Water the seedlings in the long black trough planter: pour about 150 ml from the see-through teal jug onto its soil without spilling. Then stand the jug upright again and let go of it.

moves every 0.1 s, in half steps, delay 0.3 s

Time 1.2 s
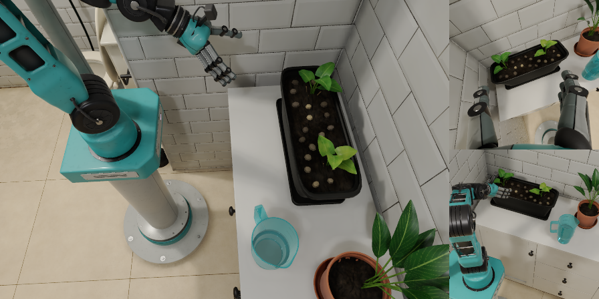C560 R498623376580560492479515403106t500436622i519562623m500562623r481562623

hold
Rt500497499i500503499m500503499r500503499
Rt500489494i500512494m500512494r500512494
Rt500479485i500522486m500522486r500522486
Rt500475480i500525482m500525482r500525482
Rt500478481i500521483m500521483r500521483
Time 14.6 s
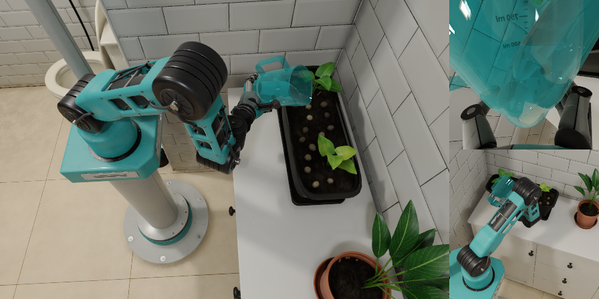C560 R519673393539529587541579455077t500454622i519546623m500546623r481545623

R498502501506500511500
R498498501508500512500
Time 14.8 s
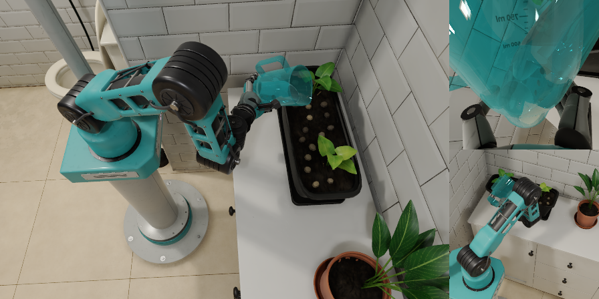C560 R519673393539529587541579455077t500454622i519546623m500546623r481545623

R497496499508500512500
R497494499506500512500
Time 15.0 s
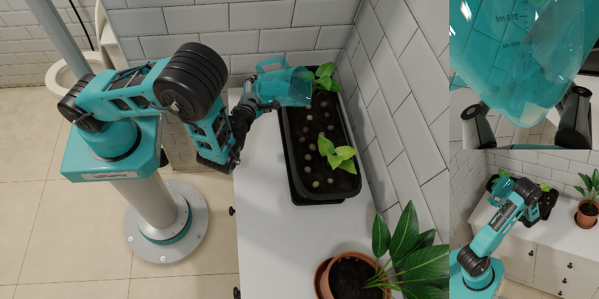C560 R519674394538529588538582457077t500454622i519546623m500546623r481545623

R498494501506500512500
R498494501505500509500
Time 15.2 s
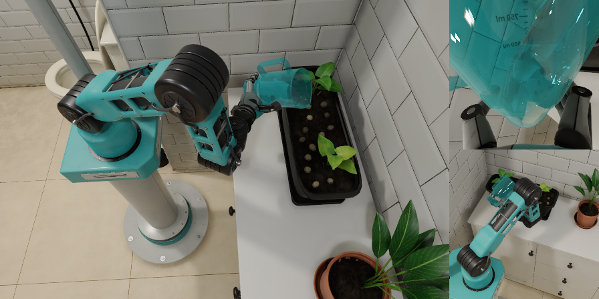C560 R519673394537527589534585460077t500454622i519546623m500546623r481545623

hold
R500496500503500501500
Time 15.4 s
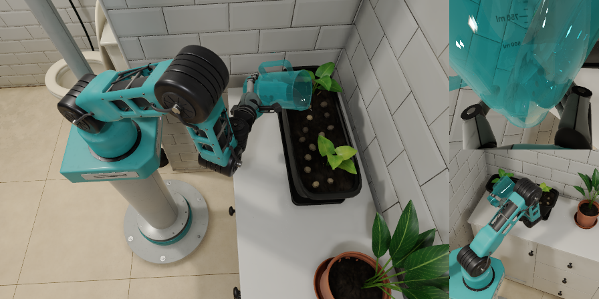C560 R519673394535527590530588462077t500454622i519546623m500546623r481545623

hold
R500496500501500502500
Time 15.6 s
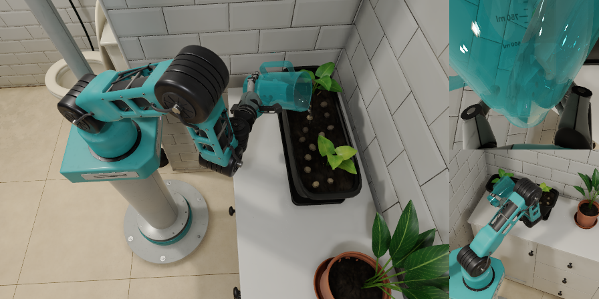C560 R519673394535527590528589463077t500454622i519546623m500546623r481545623

hold
R500498500501500502500
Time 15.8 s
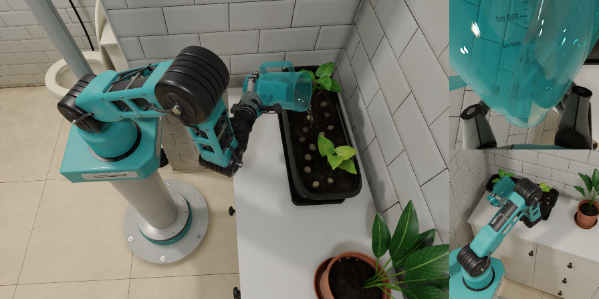C560 R519672394535526590527589464077t500454622i519546623m500546623r481545623

R500498500
R500496500501500502500
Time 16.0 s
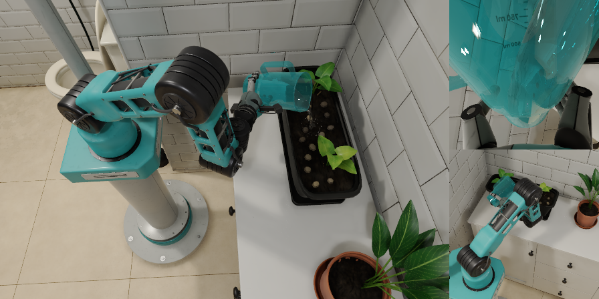C560 R519672394534526590526590464077t500454622i519546623m500546623r481545623

R500496500501500502500
R499496498501500502500
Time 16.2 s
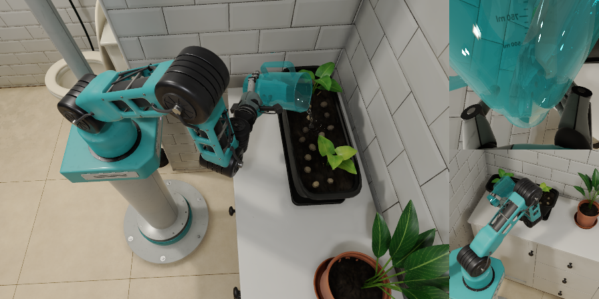C560 R519672394534526590525590465077t500454622i519546623m500546623r481545623

R499498498501500502500
R500498500
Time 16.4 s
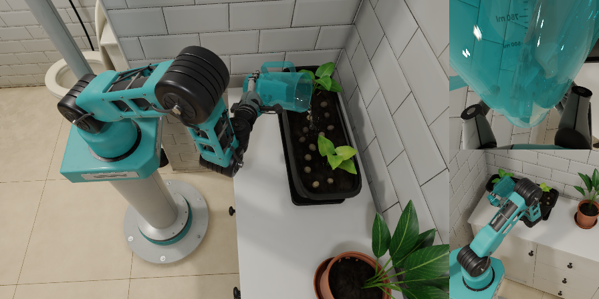C560 R519672394534525591524591465077t500454622i519546623m500546623r481545623

R500498500501500502500
R500496500501500502500
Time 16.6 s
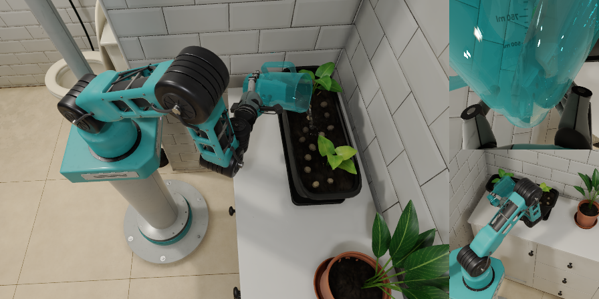C560 R518672394534525591523591466077t500454622i519546623m500546623r481545623

R502496499501500502500
hold
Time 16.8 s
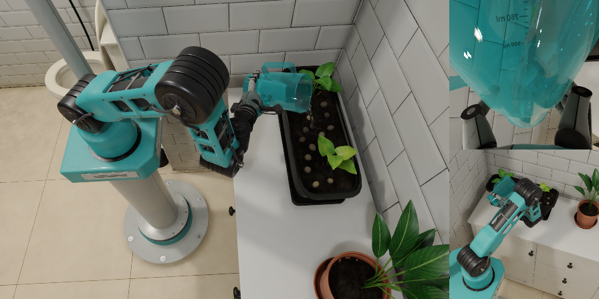C560 R518672394533525591523591466077t500454622i519546623m500546623r481545623

hold
hold
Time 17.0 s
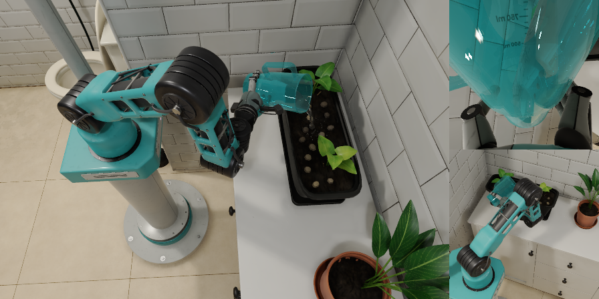C560 R519671394533525591522592467077t500454622i519546623m500546623r481545623

hold
hold
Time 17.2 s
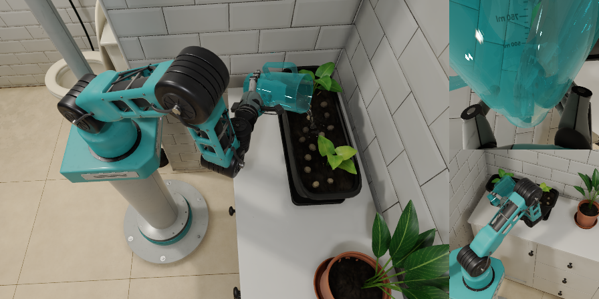C560 R519671394533525591522592467077t500454622i519546623m500546623r481545623

hold
hold
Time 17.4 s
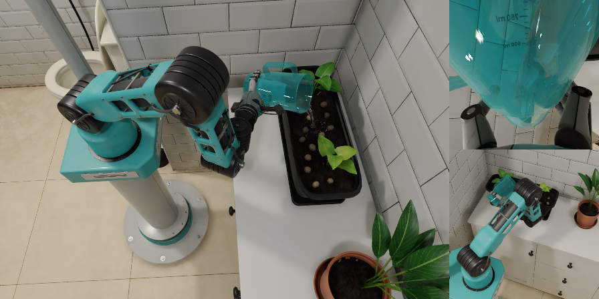C560 R519671394533525591522592467077t500454622i519546623m500546623r481545623

hold
hold
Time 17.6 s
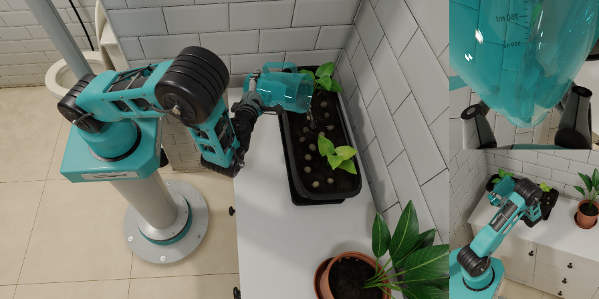C560 R519671394533525591522592467077t500454622i519546623m500546623r481545623

hold
hold
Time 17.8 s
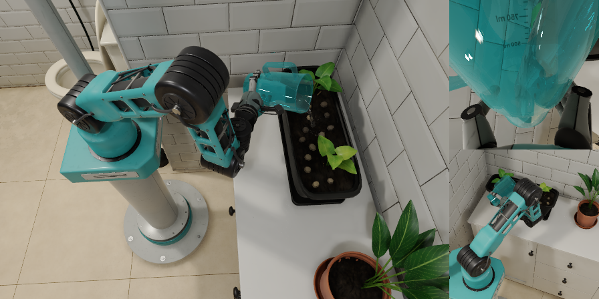C560 R519671394533525591522592467077t500454622i519546623m500546623r481545623

hold
hold
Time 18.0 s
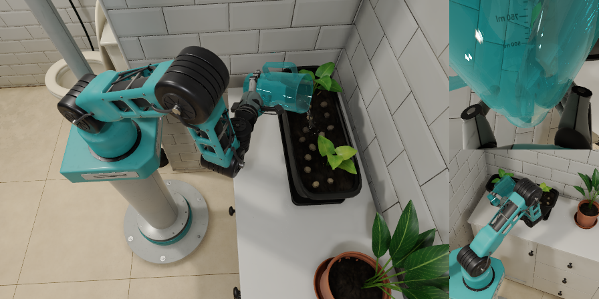C560 R519671394533525591522592467077t500454622i519546623m500546623r481545623

hold
hold
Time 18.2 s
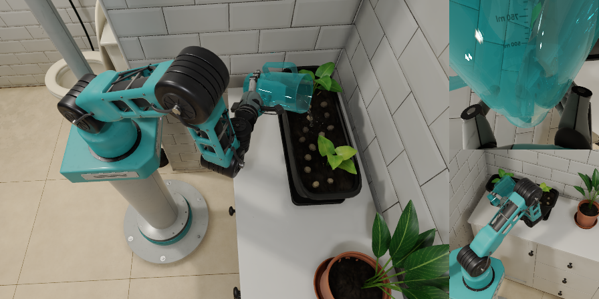C560 R519671394533525591522592467077t500454622i519546623m500546623r481545623

hold
hold
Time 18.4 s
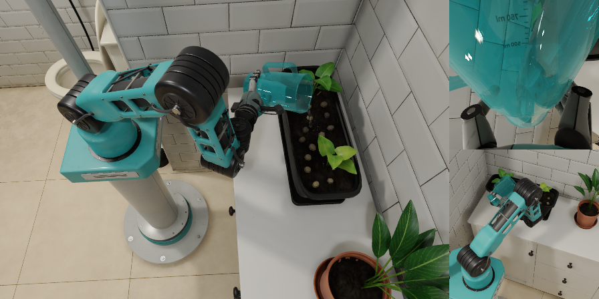C560 R519671394533525591522592467077t500454622i519546623m500546623r481545623

hold
hold
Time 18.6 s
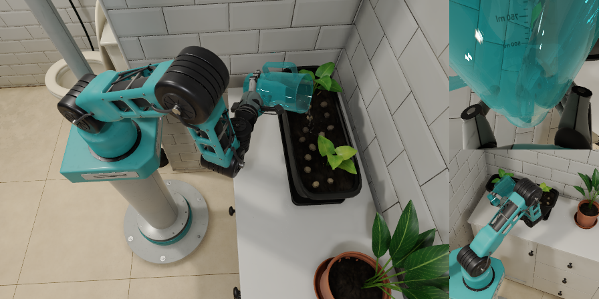C560 R519671394533525591522592467077t500454622i519546623m500546623r481545623

hold
hold
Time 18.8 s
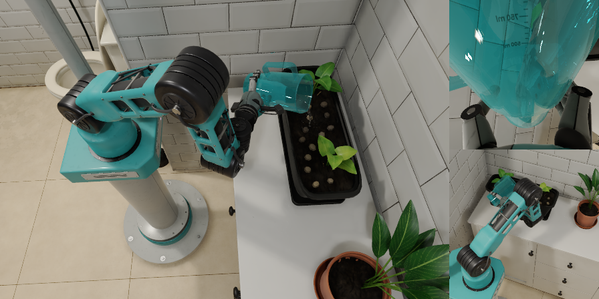C560 R519671394533525591522592467077t500454622i519546623m500546623r481545623

hold
hold
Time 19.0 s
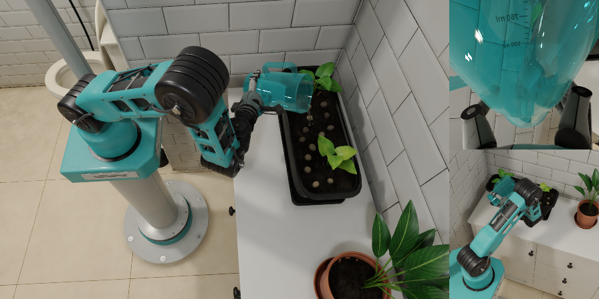C560 R519671394533525591522592467077t500454622i519546623m500546623r481545623

R500500500499500498500
R497504499495500491500
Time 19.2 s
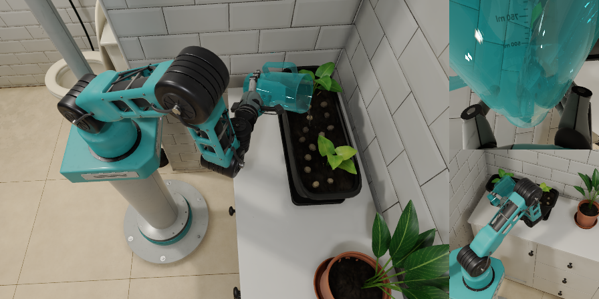C560 R519671394533525591522592467077t500454622i519546623m500546623r481545623

R497508499489500483500
R502508499486500478500
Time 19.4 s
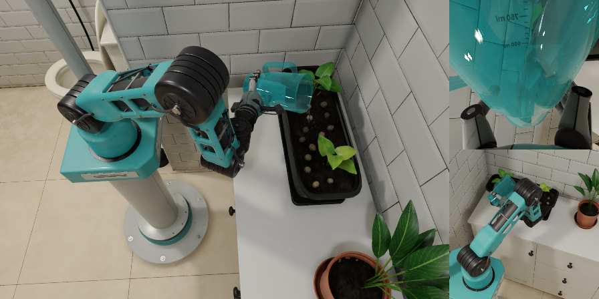C560 R519671394533525591522592467077t500454622i519546623m500546623r481545623

R504506498486500478500
R504502498487500480500
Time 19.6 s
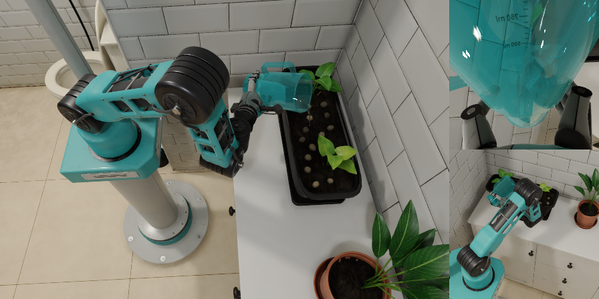C560 R518672394535526590527589464077t500454622i519546623m500546623r481545623

R504498498489500483500
R502498499494500489500
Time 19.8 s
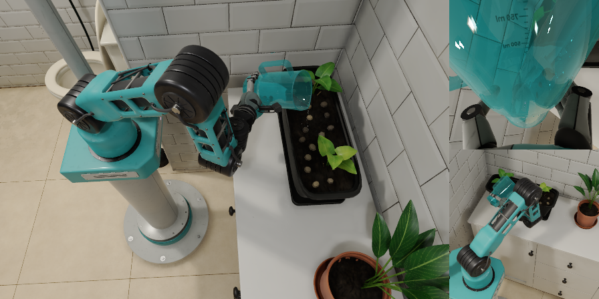C560 R519673393537528589535584459077t500454622i519546623m500546623r481545623

hold
hold
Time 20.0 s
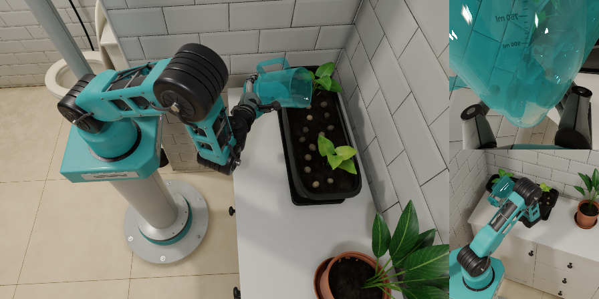C560 R519673393539529588540580456077t500454622i519546623m500546623r481545623

hold
hold
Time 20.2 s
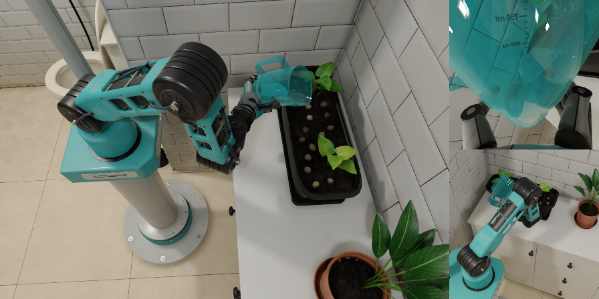C560 R519673393539529587541579455077t500454622i519546623m500546623r481545623

hold
hold
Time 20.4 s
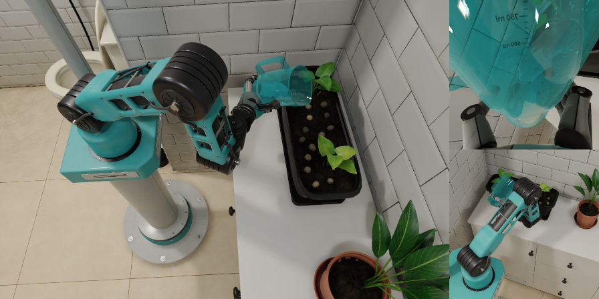C560 R519673393539529587541579455077t500454622i519546623m500546623r481545623

hold
hold
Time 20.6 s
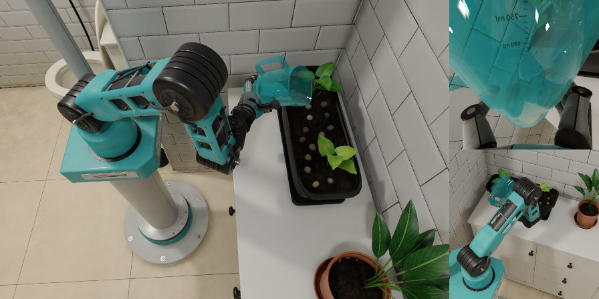C560 R519673393539529587541579455077t500454622i519546623m500546623r481545623

hold
hold
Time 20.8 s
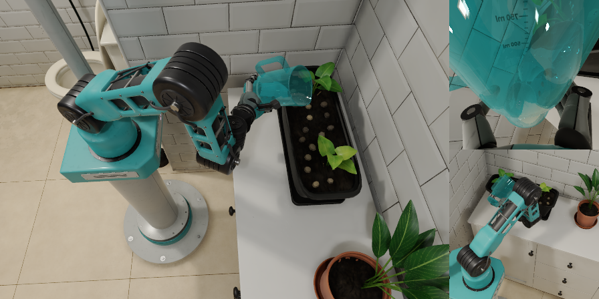C560 R519673393539529587541579455077t500454622i519546623m500546623r481545623

hold
hold
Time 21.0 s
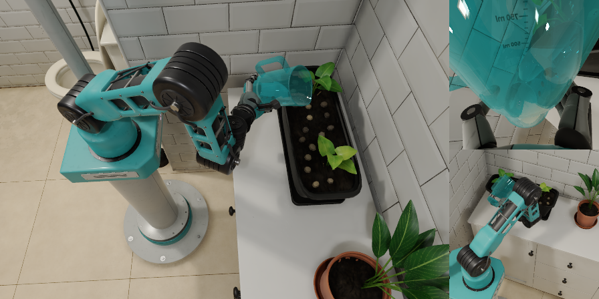C560 R519673393539529587541579455077t500454622i519546623m500546623r481545623

R501494497496500493500
R503490492490500485500
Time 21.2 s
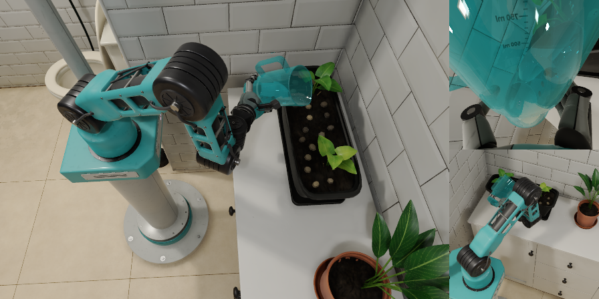C560 R519673393539529587541579455077t500454622i519546623m500546623r481545623

R504484478486504478500
R503482462484506472500
